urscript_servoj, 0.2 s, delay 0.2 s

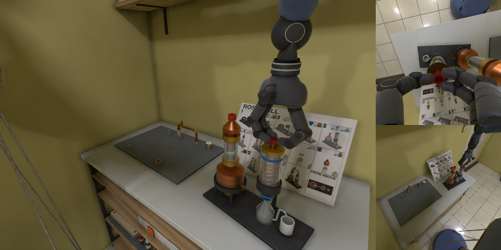R joints 90 79 -109 107 -71 -5 43, 593 -607 280, 1 2 -100, 26 96 2, 13, tips 0 -20 158, 15 15 160, -15 14 160. Torso joints 930. Base. Camera 102 -747 535, 68 62 -38, 65 -75 -5
servoj([1.5793, 1.3702, -1.8976, 1.8640, -1.2430, -0.0834, 0.7454])
rq_move(234)
set_thumb([0.000, -0.020, 0.158])
set_index([0.015, 0.015, 0.160])
set_middle([-0.015, 0.014, 0.160])
set_torso([0.930])
set_base([0.000, 0.000, 0.0000])

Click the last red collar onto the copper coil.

servoj([1.5748, 1.3685, -1.8979, 1.8618, -1.2391, -0.0846, 0.7446])
rq_move(255)
set_thumb([0.000, -0.018, 0.157])
set_index([0.015, 0.013, 0.159])
set_middle([-0.015, 0.012, 0.159])
set_base([0.000, 0.000, 0.0001])
